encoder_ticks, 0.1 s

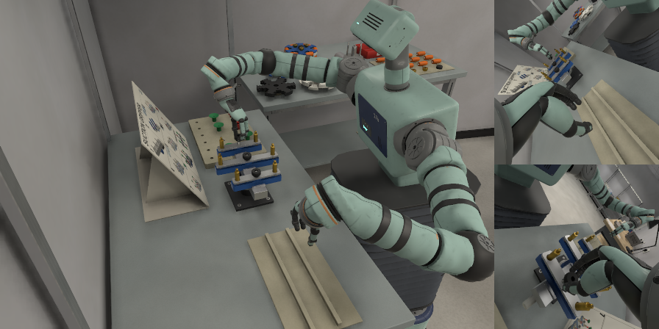R joints 96 51 -60 82 155 -101 -30, 517 -79 144, 3 -1 -100, -41 91 -2, 20, tips 13 22 106, 18 54 106, 4 54 106. L joints 39 82 -1 99 157 -115 -14, 442 356 139, 1 0 -100, -13 99 0, 36, tips 13 -15 104, 18 -64 105, 3 -63 105. Torso joints 181. Base. Camera 656 911 750, -13 -80 -58, -98 18 -3
3135,2633,1365,2985,3809,897,1711,20,13,22,106,18,54,106,4,54,106,2487,2979,2041,3178,3836,741,1884,36,13,-15,104,18,-64,105,3,-63,105,181,0,0,2048

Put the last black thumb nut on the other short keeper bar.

3136,2632,1365,2988,3802,900,1711,5,13,30,104,18,50,104,4,50,104,2487,2979,2041,3178,3836,741,1884,36,13,-15,104,18,-64,105,3,-63,105,181,0,0,2048
